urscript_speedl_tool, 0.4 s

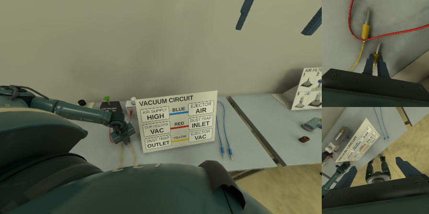R 234 40 278, 0 100 0, 92 0 -40, 110. L -196 589 292, -1 100 1, 79 0 61, 13. Base. Head 24 46. Camera 602, 0 72 70, 100 0 0

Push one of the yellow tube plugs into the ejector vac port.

speedl(in_tool([0.000, 0.000, 0.000, 0.00, 0.00, 0.00]), a=5) # right
rq_move(0) # right
speedl(in_tool([0.035, 0.028, -0.142, -0.02, -0.04, 0.39]), a=5) # left
rq_move(255) # left
set_base([0.000, 0.000, 0.000])
set_head([0.00, 0.00])
